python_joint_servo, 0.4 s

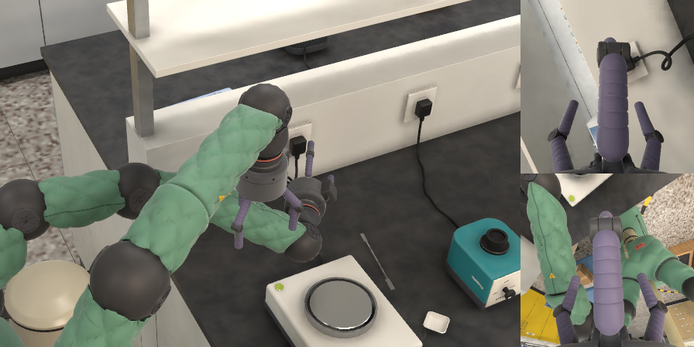R joints -34 25 6 68 -17 93 35, 495 11 337, 0 0 -100, 0 -100 0, 102. L joints -8 41 42 45 -119 79 34, 770 290 162, 55 84 -3, -1 -3 -100, 100. Torso joints 148. Camera -19 -892 1351, 37 66 -65, 89 -46 4
right.servo_j([-0.597, 0.440, 0.103, 1.179, -0.289, 1.621, 0.612])
right.gripper.move(0.102)
left.servo_j([-0.133, 0.714, 0.730, 0.793, -2.074, 1.385, 0.588])
left.gripper.move(0.100)
torso.move(0.148)

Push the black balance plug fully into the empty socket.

left.servo_j([-0.149, 0.522, 0.836, 0.959, -2.153, 1.328, 0.663])
